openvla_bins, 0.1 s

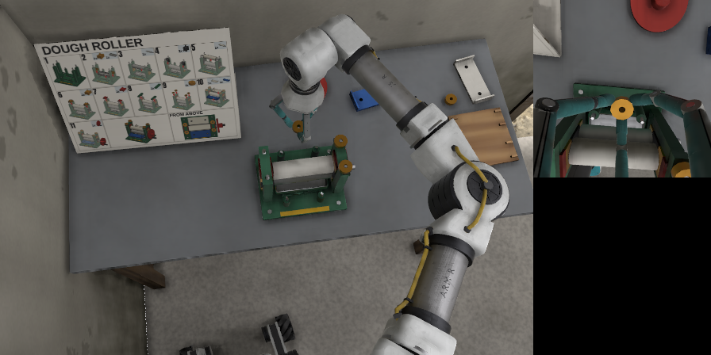R 74 -119 1140, 1 31 95, 96 28 -10, 23, tips 0 -17 199, 14 9 199, -17 9 199. Base. Camera 1179, 0 -31 -95

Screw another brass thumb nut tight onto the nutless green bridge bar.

124 130 122 128 117 92 11 128 128 128 128 128 128 129 128 128 128 128 128
